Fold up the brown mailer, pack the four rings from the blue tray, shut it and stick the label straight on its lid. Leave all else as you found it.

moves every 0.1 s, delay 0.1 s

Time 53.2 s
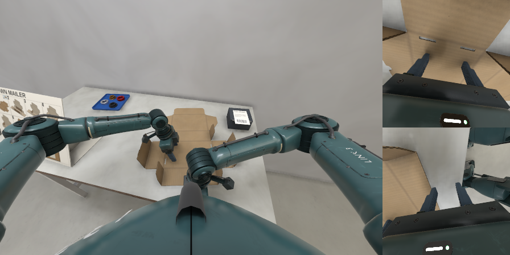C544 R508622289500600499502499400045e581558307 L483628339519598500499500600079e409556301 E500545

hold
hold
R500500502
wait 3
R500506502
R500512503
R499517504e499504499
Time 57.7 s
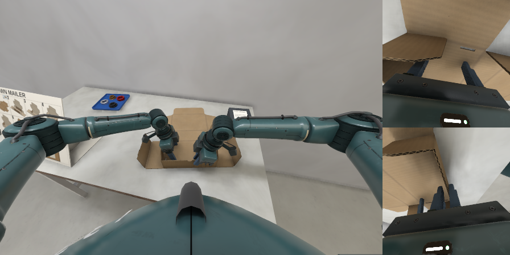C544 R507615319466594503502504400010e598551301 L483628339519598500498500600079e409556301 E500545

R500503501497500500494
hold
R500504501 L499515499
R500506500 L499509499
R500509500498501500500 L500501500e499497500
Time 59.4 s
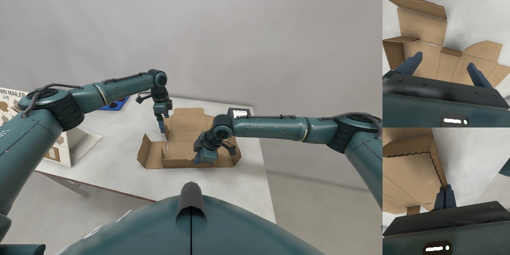C544 R507616319465594500503501400003e598552301 L470604364500599489498511599110e425541310 E500545

hold
hold
L500510502
L500520501
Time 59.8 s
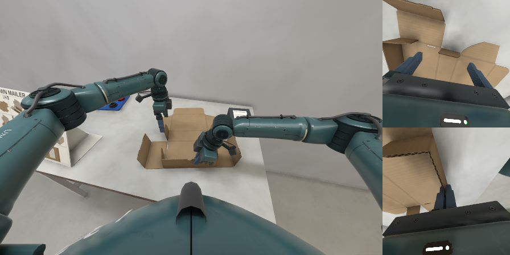C544 R507616319465594500503501400003e598552301 L469604364499599490498510599110e425541310 E500545

L500531498
L501534494500499500500
L501527489499499500500e495509497
L500513485
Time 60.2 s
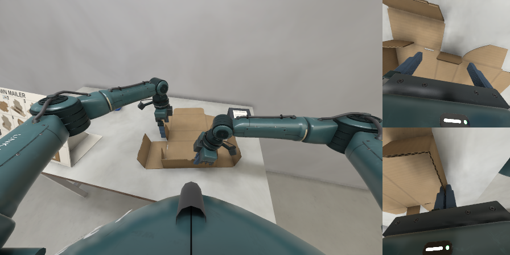C544 R507616319465594500503501400003e598552301 L470616362499599489497511599110e425547309 E500545

L499499484498500500500
L500491482497500500500
L501488480495500500500
L501488479495500500500
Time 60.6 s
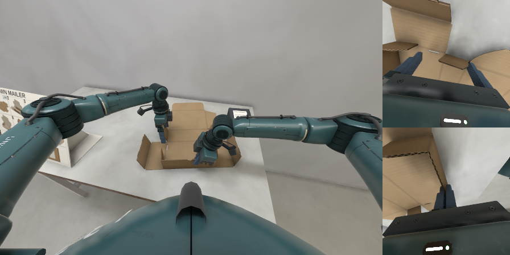C544 R507616319465594500504501400003e598552301 L470615357499599489497511599110e421546308 E500545

L501491477494501500500
L500493475494501500500
L500497474494500500500
L500500473494500500500
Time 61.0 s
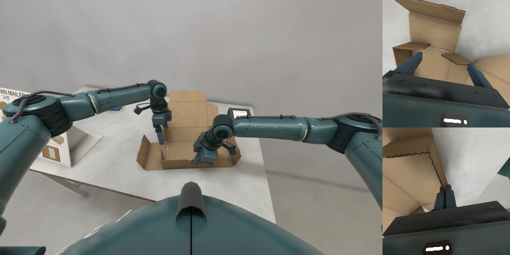C544 R507616319465594500504501400003e598552301 L470609350499599486498514599110e416544307 E500545

L500505472
L500508473e490502495
L500512477496500500500e491503495
L499514483498500500497e493504496
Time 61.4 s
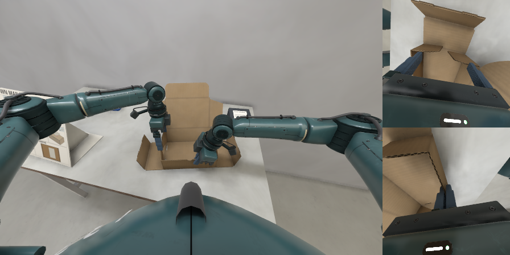C544 R507616319464593500504501400003e598552301 L470607341499599485497515599110e410543305 E500545

L499515490500500500500
L499515497500500500483
L499515501500500500500
L499514503501500500482
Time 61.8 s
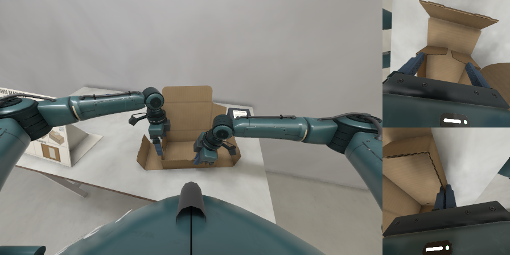C544 R507616319464593500504501400003e598552301 L471609337499600491497509600092e407543303 E500545

L499515503501501500500
L499514502501501500486
L499514502500500500500
L499513502500500500492
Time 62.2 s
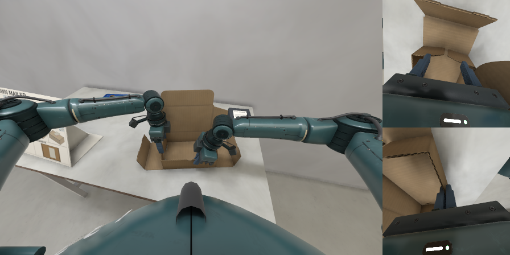C544 R507616319464593500504501400003e598552301 L471611338499600496498504600068e407544303 E500545

L498513502
L498513500
hold
hold
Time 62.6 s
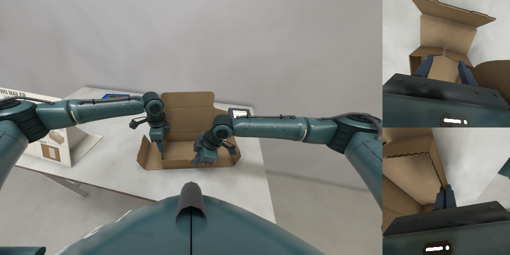C544 R507616320464593500504501400003e598552301 L471611339499600499497501600060e406544303 E500545

R500512500 L499513499
R500510500
R501505500
R503499501499502499531
R509487503
R513475506499504499540
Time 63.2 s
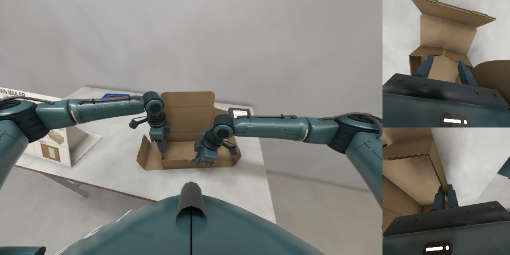C544 R508615319465594499503500400013e598552300 L471611338499600499497501600060e406544302 E500545

R519472510498510498540
R523476513496517497540e514481494
R525486516494526496540
R526495518493533495540
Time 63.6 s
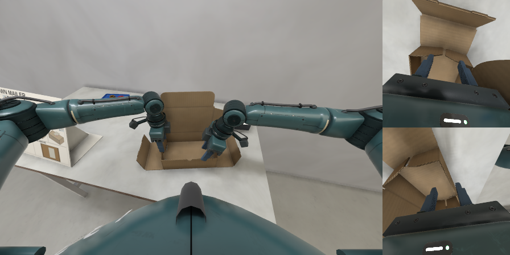C544 R516604323468595502485497401049e604546298 L471611338499600499497501600060e406544302 E500545

R526500519492536494540
R526501519492537494540
R525501518491537494537
R525501518491538494500e501494500
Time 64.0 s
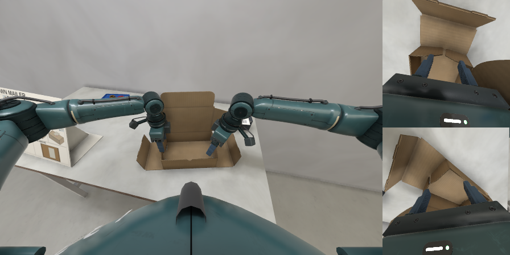C544 R528604331479598505432489427090e607543296 L471611338499600499497501600060e406544302 E500545

R525501518492538494500e501494500
R525502517492537494500e501494500
R523505516493534495500
R519512514493530495500
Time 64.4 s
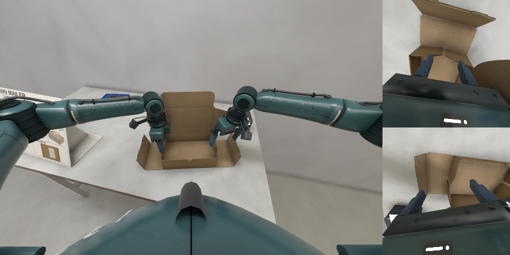C544 R539604338489599503404490473109e608541296 L471611338499600499497501600060e406544302 E500545

R511525510495522496500
R502537507497513498500
R495544503499506499500
R491544502
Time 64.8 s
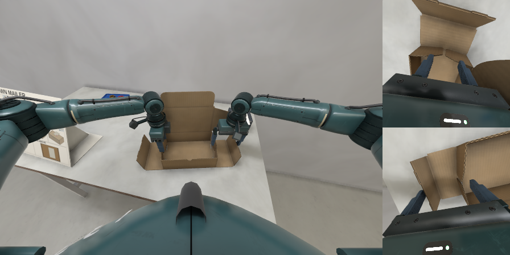C544 R541615340493600500400493495109e605545297 L471611338499600499497501600060e406544302 E500545

R491535501
R493523501500499500500e491508504
R493511501
R492504501
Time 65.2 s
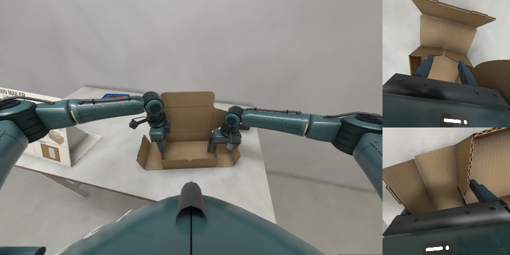C544 R538627340493600499400493495109e601551299 L471611338499600499497501600060e406544302 E500545

R494498501
R495494501
R494487501500500502500
R492482501500500505500
